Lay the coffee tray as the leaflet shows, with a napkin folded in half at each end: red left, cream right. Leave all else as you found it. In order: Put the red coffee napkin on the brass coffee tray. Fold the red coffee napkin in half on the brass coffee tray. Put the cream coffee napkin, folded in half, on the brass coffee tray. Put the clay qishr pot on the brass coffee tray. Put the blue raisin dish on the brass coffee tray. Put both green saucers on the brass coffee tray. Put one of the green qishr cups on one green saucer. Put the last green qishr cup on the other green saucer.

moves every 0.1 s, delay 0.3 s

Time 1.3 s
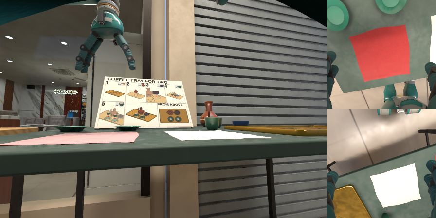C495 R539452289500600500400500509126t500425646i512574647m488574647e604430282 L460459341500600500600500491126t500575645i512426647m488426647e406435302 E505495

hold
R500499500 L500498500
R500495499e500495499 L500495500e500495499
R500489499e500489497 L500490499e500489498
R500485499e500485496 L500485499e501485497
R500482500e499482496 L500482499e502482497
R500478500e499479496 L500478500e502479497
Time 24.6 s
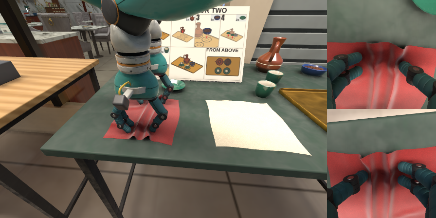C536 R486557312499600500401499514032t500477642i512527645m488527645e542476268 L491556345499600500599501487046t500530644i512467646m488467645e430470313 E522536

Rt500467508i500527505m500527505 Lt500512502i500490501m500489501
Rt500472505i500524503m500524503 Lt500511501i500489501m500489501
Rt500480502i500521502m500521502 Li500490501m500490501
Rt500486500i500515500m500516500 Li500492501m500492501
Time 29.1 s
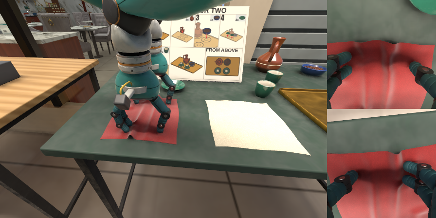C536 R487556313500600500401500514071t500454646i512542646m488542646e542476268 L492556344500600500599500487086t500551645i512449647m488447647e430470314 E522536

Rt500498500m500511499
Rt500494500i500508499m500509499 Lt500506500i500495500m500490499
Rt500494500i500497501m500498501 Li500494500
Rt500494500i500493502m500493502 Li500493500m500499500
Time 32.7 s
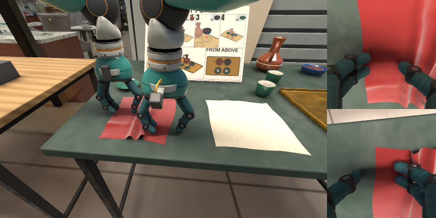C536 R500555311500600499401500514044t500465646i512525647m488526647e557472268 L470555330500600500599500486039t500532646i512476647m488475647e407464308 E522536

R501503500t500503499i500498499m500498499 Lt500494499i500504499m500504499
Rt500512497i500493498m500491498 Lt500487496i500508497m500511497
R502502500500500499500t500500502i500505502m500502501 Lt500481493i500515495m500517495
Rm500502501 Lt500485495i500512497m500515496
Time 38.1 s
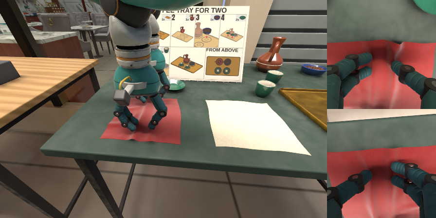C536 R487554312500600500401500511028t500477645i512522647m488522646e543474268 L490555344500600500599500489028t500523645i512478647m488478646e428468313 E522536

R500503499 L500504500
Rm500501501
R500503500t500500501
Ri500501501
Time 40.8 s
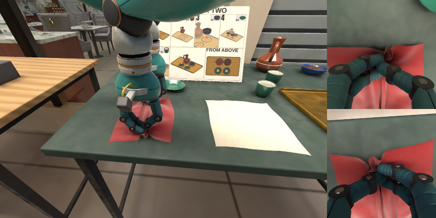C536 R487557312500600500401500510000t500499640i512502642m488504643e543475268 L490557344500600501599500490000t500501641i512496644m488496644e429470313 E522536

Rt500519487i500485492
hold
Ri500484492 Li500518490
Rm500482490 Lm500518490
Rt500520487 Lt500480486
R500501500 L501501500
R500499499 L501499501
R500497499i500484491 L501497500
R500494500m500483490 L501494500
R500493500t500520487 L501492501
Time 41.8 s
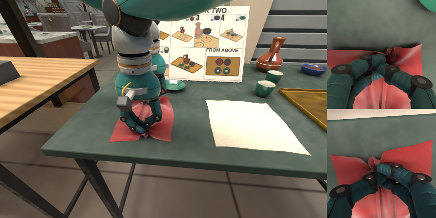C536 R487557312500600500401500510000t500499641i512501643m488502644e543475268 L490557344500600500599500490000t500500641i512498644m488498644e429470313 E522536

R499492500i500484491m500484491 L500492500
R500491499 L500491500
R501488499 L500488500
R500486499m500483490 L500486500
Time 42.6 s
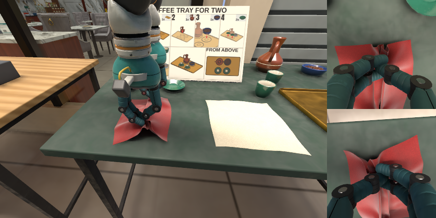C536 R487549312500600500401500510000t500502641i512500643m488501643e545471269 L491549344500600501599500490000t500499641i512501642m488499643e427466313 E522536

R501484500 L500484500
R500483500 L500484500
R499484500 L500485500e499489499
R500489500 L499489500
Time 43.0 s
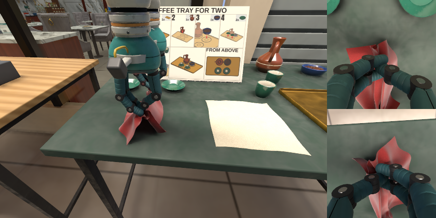C536 R487541312500600500401500510000t500502641i512500643m488501643e546465269 L491541344500600501599500490000t500499641i512501642m488499643e426462313 E522536

R500493499 L499493500
R500497499 L500498500
hold
hold
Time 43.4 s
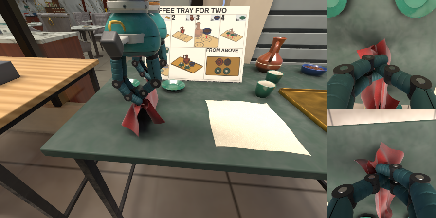C536 R487535312500600500401500510000t500502641i512500643m488501643e547462269 L491535344500600501599500490000t500499641i512501642m488499643e425457313 E522536

hold
hold
hold
hold
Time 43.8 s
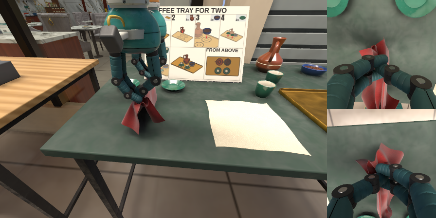C536 R487534312500600500401500510000t500502641i512500643m488501643e547461269 L491534344500600500599500490000t500499641i512501642m488499643e425457313 E522536

hold
hold
hold
hold
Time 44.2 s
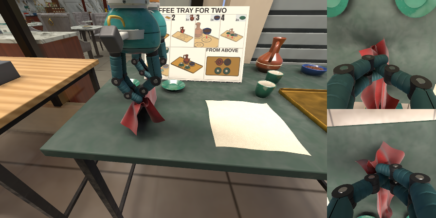C536 R487534312500600500401500510000t500502641i512500643m488501643e547461269 L491534344500600500599500490000t500499641i512501642m488499643e425457313 E522536

hold
hold
hold
hold
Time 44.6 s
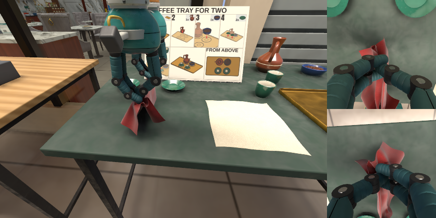C536 R487534312500600500401500510000t500502641i512500643m488501643e547461269 L491534344500600500599500490000t500499641i512501642m488499643e425457313 E522536

R499499499 L499498499
R498497497 L498496498
R496493494 L496493496
R495490492 L494490493
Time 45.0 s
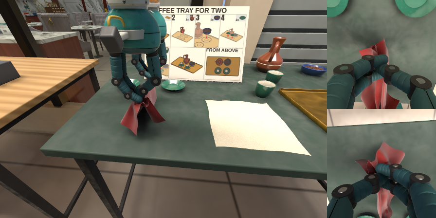C536 R487534312500600500401500510000t500502641i512500643m488501643e547461269 L491534344500600500599500490000t500499641i512501642m488499643e425457313 E522536

R493488491 L493488491
R492487489 L492487490
R492486489 L492486490
R492486490 L493485489
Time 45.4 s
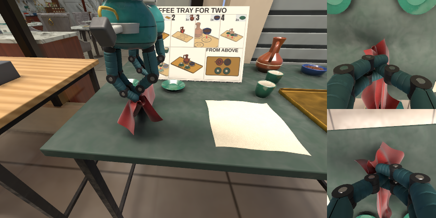C536 R486531310500600500401500510000t500502641i512500643m488501643e548459269 L489531342500600500599500490000t500499641i512501642m488499643e422455312 E522536

R492487490 L494487490
R493489491 L494490492
R495493494 L495493494
R497496497 L497495497
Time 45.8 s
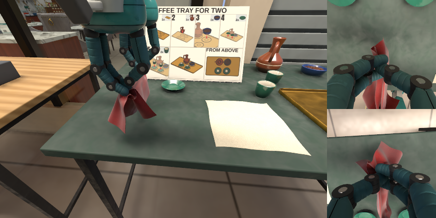C536 R482525305500600500401500510000t500502641i512499643m488501643e547456269 L486525337500600501599500490000t500499641i512501642m488499643e417451311 E522536

R499498499 L499498499
hold
hold
hold
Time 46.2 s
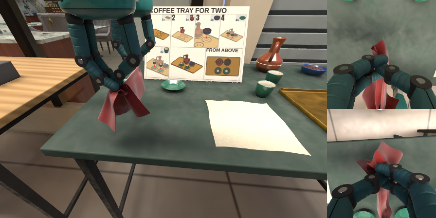C536 R480521302500600500401500510000t500502641i512499643m488501643e546454269 L484522334500600500599500490000t500499641i512501642m488499643e414449309 E522536

B501498500
B503494500
B505491500
B506488500
B508486500
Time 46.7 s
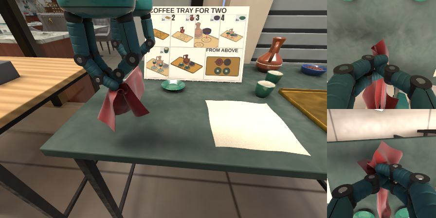C536 R480521302500600500401500510000t500502641i512499643m488501643e546454269 L483522334500600500599500490000t500499641i512501642m488499643e414449309 E522536

B509483500
B510481500
B512478499
B513475499
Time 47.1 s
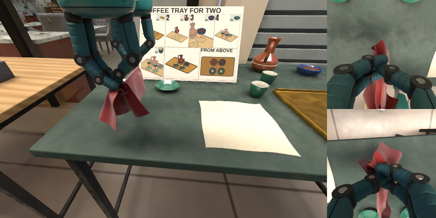C536 R480521302500600500401500510000t500502641i512499643m488501643e546454269 L483522334500600500599500490000t500499641i512501642m488499643e413449309 E522536

B514473500
B516472500
B517470500
B517467500
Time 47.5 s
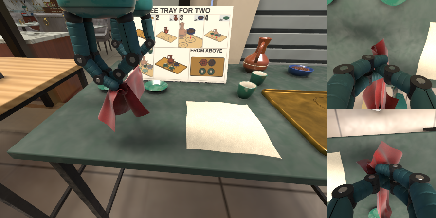C536 R480521302500600500401500510000t500502641i512499643m488501643e545454269 L483522334500600500599500490000t500499641i512501642m488499643e413449309 E522536

B518466499
B519465499
B520464500
B520462500
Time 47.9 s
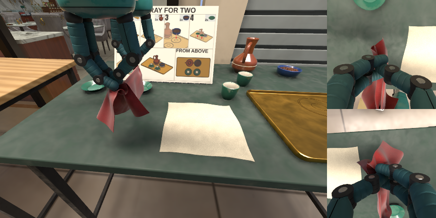C536 R480521302500600500401500510000t500502641i512499643m488501643e544454268 L483522334500600500599500490000t500499641i512501642m488499643e412449309 E522536

R500500500 B520462499
B520462499
B521461500
B521461500
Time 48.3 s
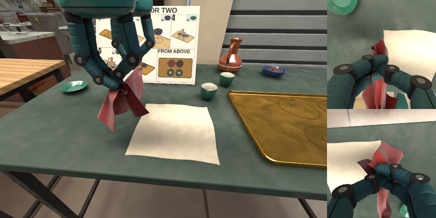C536 R480521302500600500401500510000t500502641i512499643m488501643e544454268 L483522334500600500599500490000t500499641i512501642m488499643e412449309 E522536

B521462499
B520462499
B520463500
B519464500
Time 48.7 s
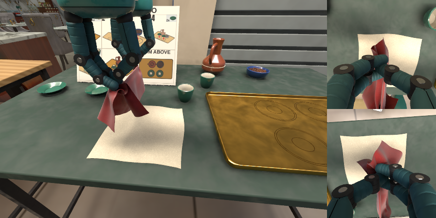C536 R480521302500600500401500510000t500502641i512499643m488501643e544454268 L483522334500600500599500490000t500499641i512501642m488499643e412449309 E522536

B519465500
B518466499
B517468499
B517469500
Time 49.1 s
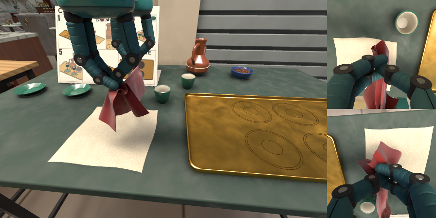C536 R480521302500600500401500510000t500502641i512499643m488501643e544454269 L483522334500600500599500490000t500499641i512501642m488499643e412449309 E522536

B516471500
B514474500
B513476500
B512478500
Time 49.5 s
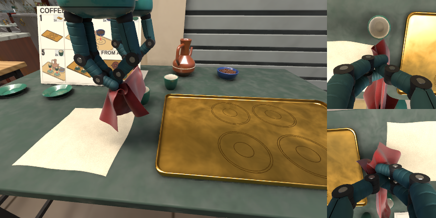C536 R480521302500600500401500510000t500502641i512499643m488501643e545454269 L483522334500600500599500490000t500499641i512501642m488499643e412449309 E522536

B510480499
B509483499
B507486500
B506489500
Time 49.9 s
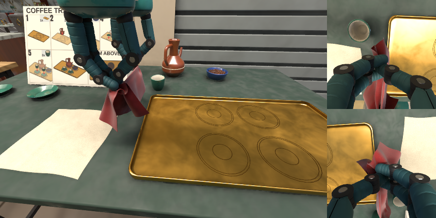C536 R480521302500600500401500510000t500502641i512499643m488501643e545454269 L483522334500600500599500490000t500499641i512501642m488499643e413449309 E522536

B504492500
B503495500
hold
hold
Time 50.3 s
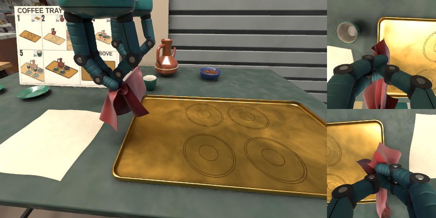C536 R480521302500600500401500510000t500502641i512499643m488501643e546454269 L483522334500600500599500490000t500499641i512501642m488499643e414449309 E522536

hold
E497498
E484492
E469484
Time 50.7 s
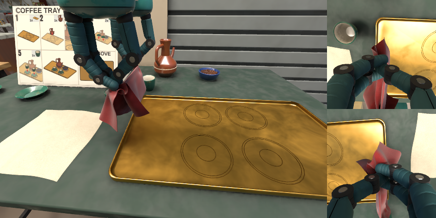C536 R480521302500600500401500510000t500502641i512499643m488501643e547454269 L483522334500600500599500490000t500499641i512501642m488499643e414449309 E522536

E465483
hold
hold
hold
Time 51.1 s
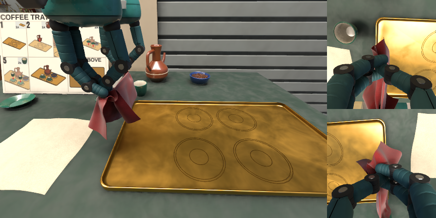C534 R474522300500600500400500502000t500502641i512499643m488501643e543455272 L475523332500600500600500498000t500499641i512501642m488499643e408450302 E518534

hold
hold
hold
hold
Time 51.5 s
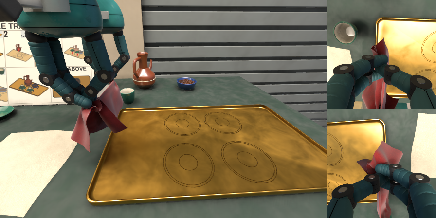C532 R470523298500600500400500496000t500502641i512499643m488501643e540455274 L469523330500600500600500504000t500499641i512501642m488499643e404451296 E514532

hold
hold
hold
hold
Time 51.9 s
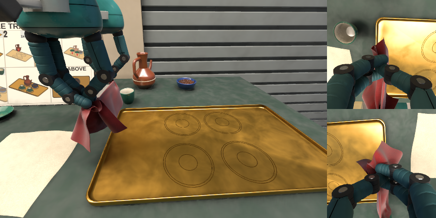C532 R470523298500600500400500496000t500502641i512499643m488501643e540455274 L469523330500600500600500504000t500499641i512501642m488499643e404451296 E514532

hold
hold
hold
R499502499500500501500 L499502499500500501500
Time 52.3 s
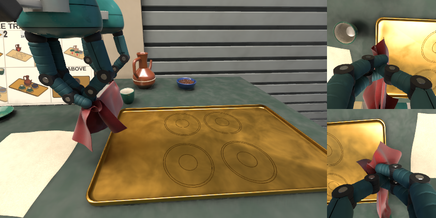C532 R470523298500600500400500496000t500502641i512499643m488501643e540455274 L469523330500600500600500504000t500499641i512501642m488499643e404451296 E514532

R498504499500500502500 L499504498500500502500
R497507497500500503500 L497507496500500503500
R496511494500500505500 L495510495500500505500
R495514492499500507500m500483490 L494513494499499507500
R494516492499499507500 L494515493499499507500
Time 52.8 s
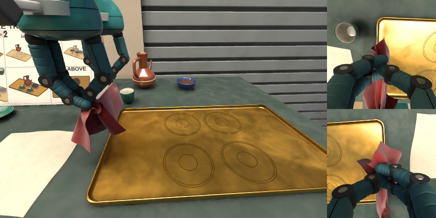C532 R469524298498600500400498496000t500502641i512499643m488500643e541456274 L468524330499600500600501504000t500499641i512501642m488499643e404451296 E514532

R494517492500499507500 L493515492500500507500
R494517491499500508500 L493515492500500508500
R495515492499500508500 L495514493499499508500
R497514494500500507500 L497514494499499507500
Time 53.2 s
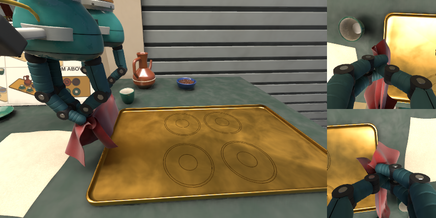C532 R467529295489599500401489495000t500502641i512499643m488500643e544461275 L466530327490599499599510505000t500499641i512501642m488499643e406453297 E514532

R500512496500500506500 L500512496500500506500
R504509498499500506500 L503510498500500506500
R508507499499499505500 L507507501500500505500
R510506500500500505500 L510505502500500504500
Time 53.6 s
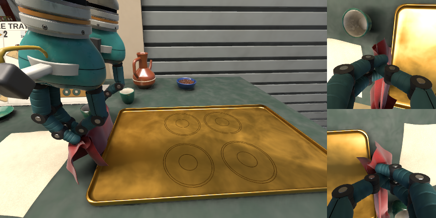C532 R464536292478598499402478495000t500502641i512499643m488500643e549467275 L463536324478598499597522505000t500499641i512501642m488499643e410455299 E514532

R511505502500500505500e518504499 L511505502500500504500
R511505502499500504500 L511506502500500505500
R511505502500500504500 L511506502500500505500
R511506502500500504500 L510506502500500504500
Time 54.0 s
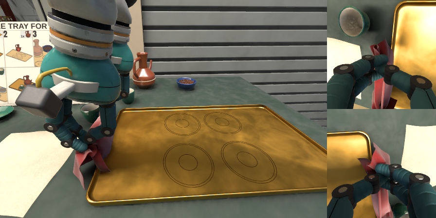C532 R467540291470595499405470495000t500502641i512499643m488500643e556472275 L466539323471596498596529505000t500499641i512501642m488499643e416458301 E514532

R512506502499500503500 L510505503500500503500
R511505502500500503500 L511505503500500503500
R510506502500500503500 L511506502
R510507502500500502500 L511506502500500502500
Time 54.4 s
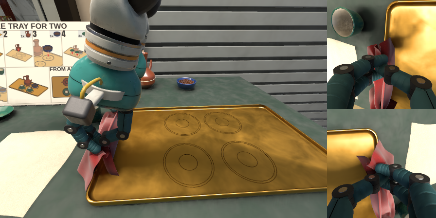C532 R472542292464593498407464495000t500502641i512499643m488500643e564474274 L470542324464593498593536505000t500499641i512501642m488499643e425460303 E514532

R510507503499500502500 L510506503500500502500
R511506503499500502500 L510506502500500502500
R511505503500500502500 L510506502500500502500
R510505503500500502500 L510506502500500502500
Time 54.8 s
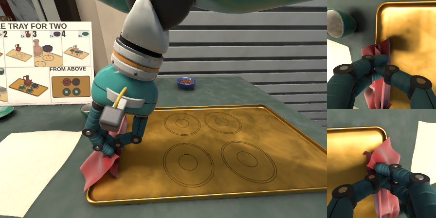C532 R477545293460592498408460495000t500502641i512499643m488500643e570477272 L475544325461592498592539505000t500499641i512501642m488499643e432463304 E514532

R509505503 L509506502
R507505502500500501500 L508505502500500501500
R505504501500500501500 L506503502500500501500
R503502501 L504502501
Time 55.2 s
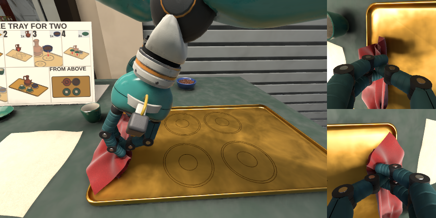C532 R481547295458591498410458496000t500502640i512499643m488500643e575479271 L479547326458591498591542505000t500499641i512501642m488499643e439465304 E514532

hold
L500500501
hold
hold
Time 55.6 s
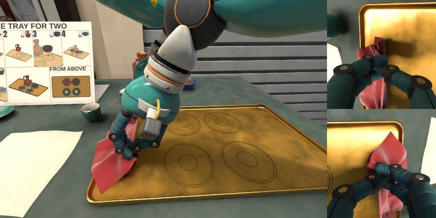C532 R484549295456590498410456496000t500502640i512499643m488500643e577481270 L482549327457590497590543505000t500499641i512501642m488499643e443467304 E514532

R502501500 L502501500
R504503501 L503502501
R506505501 L505504502
R507506502 L507505502
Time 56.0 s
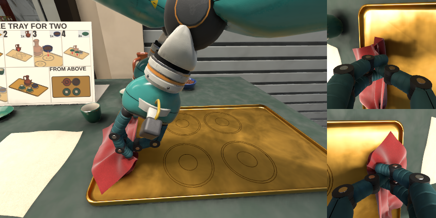C532 R484549296457590498410456496000t500502640i512499643m488500643e577481270 L482549327457590497590543505000t500499641i512501642m488499643e443467304 E514532

R508506502 L508506503
R509506502 L508507504
R509506503 L508507503
R509506502 L509507503
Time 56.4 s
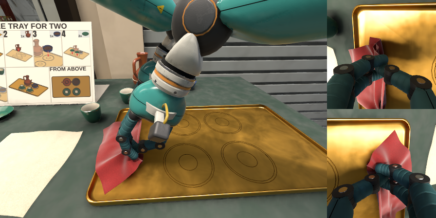C532 R486551296457590498410456496000t500502640i512499643m488500643e579482269 L485551328457590497590543505000t500499641i512501642m488499643e446469304 E514532

R508506502 L509506503
R508506503 L509505503
R508505503 L508504503
R508504503 L508504503
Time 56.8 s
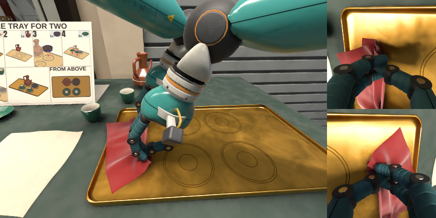C532 R490554297457590498410456495000t500502641i512499643m488500643e581483268 L489554329457590497590543505000t500499641i512501642m488499643e450471303 E514532

R508504503 L508504503
R507504503 L508503502
R505503502 L506502502
R504502501 L504502501
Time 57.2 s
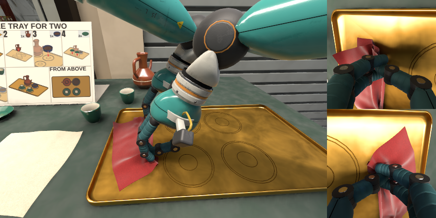C532 R494556299456590498410456496000t500502640i512499643m488500643e583485266 L492556330457590497590543505000t500499641i512501642m488499643e455474302 E514532

Re501497500
hold
hold
hold
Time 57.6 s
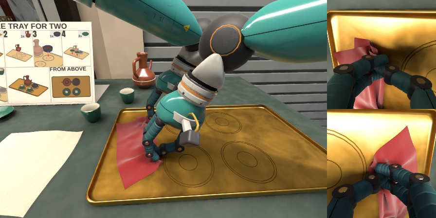C532 R496557300456590498410456496000t500502640i512499643m488500643e585485266 L495557331457590497590543505000t500499641i512501642m488499643e458475301 E514532

R500499500 L501499501i500514492
R501498499t500513492i500490495m500488494 L501497501t500487492i500509495m500512494
R502497499t500494501i500506501m500505500 L502496501t500506500i500493501m500495500
R502495500t500488505i500510504m500509503 L502496500t500512504i500489503m500491502
R502493500t500477505i500520504m500519503 L502495500t500523505i500480503m500481503
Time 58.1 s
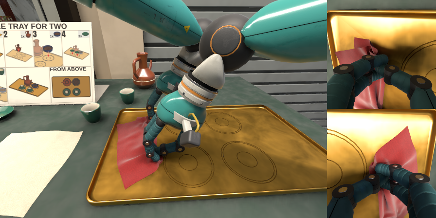C532 R496557300456590498410456496000t500502640i512499643m488500643e585484266 L495557331457590497590543505000t500499641i512501642m488499643e459475301 E514532

R502492500500500498500t500486505i500510503m500510503 L503492500500500498500t500517506i500488504m500487504
R503488500500500496500t500483503i500514502m500514502 L503488500500500496500t500516503i500485502m500486502
R503483500501500493500t500496500i500504500m500504500 L503485500500500494500t500504501i500495501m500495501
R503480501501500490500t500489500i500511500m500511500 L502481500501500490500t500510500i500488500m500489500
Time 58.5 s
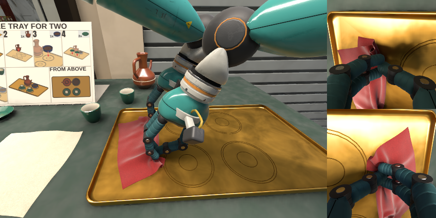C532 R497555299457590498410456496000t500495643i512506645m488507645e586483266 L496555331457590498590543505000t500508643i512493645m488491645e459474301 E514532

R502478500500500488500t500485500i500516500m500515500 L501478500501500487500t500513500i500486500m500487500
R500478499500500487500m500514500 L500477500500500487500
R499478499501500486500 L500479500500500487500
R499481500501500488500 L499482500500500488500
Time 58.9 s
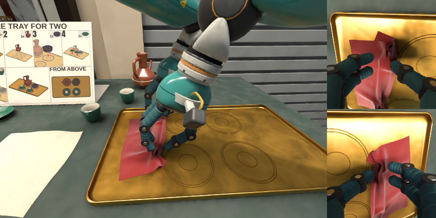C532 R499548299466594499406466495022t500480645i512518647m488519647e584476268 L497548331466594499594534505026t500522646i512480647m488479647e452469303 E514532

R499485500500500491500e483480506 L499486500500500491500
R500492500500500494500 L499493500500500495500
hold
hold
